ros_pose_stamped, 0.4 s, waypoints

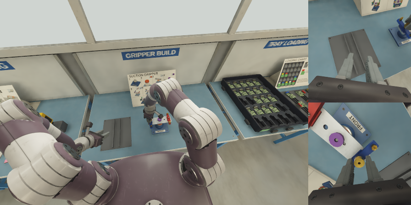R 436 -43 131, 1 1 -100, -83 56 0, 31. L 341 256 200, 58 -31 -75, -48 -88 -1, 32. Base. Camera 16 -10 895, 60 -9 -80, -15 -99 0
right_pose: {position: {x: 0.4365, y: -0.0435, z: 0.1308}, orientation: {x: -0.471, y: 0.882, z: 0.005, w: 0.006}}
right_gripper: {position: 0.0314}
left_pose: {position: {x: 0.3415, y: 0.2561, z: 0.1997}, orientation: {x: 0.906, y: -0.234, z: 0.344, w: 0.085}}
left_gripper: {position: 0.0322}
base: {forward: 0.0000, left: 0.0000, turn_left: 0.000}

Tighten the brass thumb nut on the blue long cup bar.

right_pose: {position: {x: 0.4363, y: -0.0437, z: 0.1301}, orientation: {x: -0.808, y: 0.589, z: 0.000, w: 0.011}}
left_pose: {position: {x: 0.3416, y: 0.2560, z: 0.1996}, orientation: {x: 0.906, y: -0.236, z: 0.340, w: 0.082}}
base: {forward: 0.0007, left: -0.0001, turn_left: 0.000}
